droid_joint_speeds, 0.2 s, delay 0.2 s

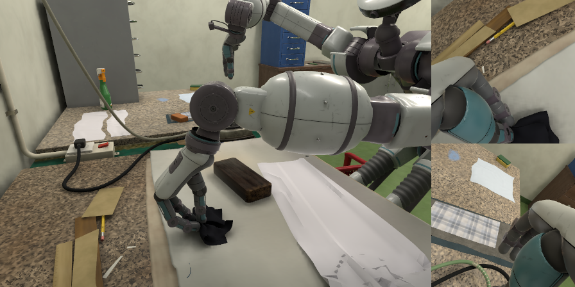R joints 166 46 -121 111 -78 116 -23, 646 -307 232, -1 1 -100, -23 -97 -1, 52, tips 22 21 153, 30 94 154, 6 94 154. L joints 118 39 -75 60 73 -77 20, 957 345 33, -31 0 -95, -95 1 31, 0, tips 20 -46 155, 30 -64 155, 6 -62 155. Torso joints 285. Camera 1053 832 402, -27 -89 -37, -96 29 -2

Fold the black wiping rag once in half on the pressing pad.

[0.00, 0.00, 0.00, 0.00, 0.00, 0.00, 0.00, 0.56, 0.000, 0.000, 0.000, 0.000, 0.000, 0.000, 0.000, 0.000, 0.000, -0.01, -0.01, 0.00, -0.02, 0.00, 0.01, 0.00, 1.00, 0.000, 0.000, 0.000, 0.000, 0.000, 0.000, 0.000, 0.000, 0.000, 0.000]
